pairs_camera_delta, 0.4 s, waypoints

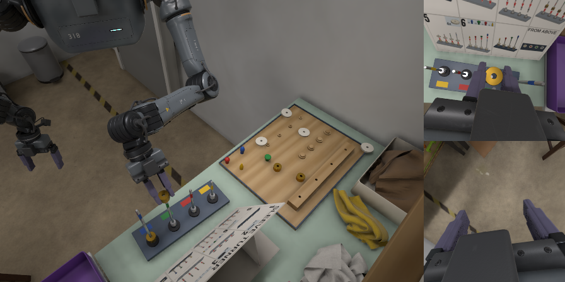R -608 89 982, 4 81 58, -100 7 -3, 94. L -130 147 724, 40 87 28, -80 48 -37, 29. Base. Camera 1632, -2 -64 -77

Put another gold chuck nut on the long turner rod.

R: position x=+0 y=+0 z=+0 | L: position x=+3 y=+66 z=+81 grip=-29 | base forward=+0 left=+0 turn_left=+0.0
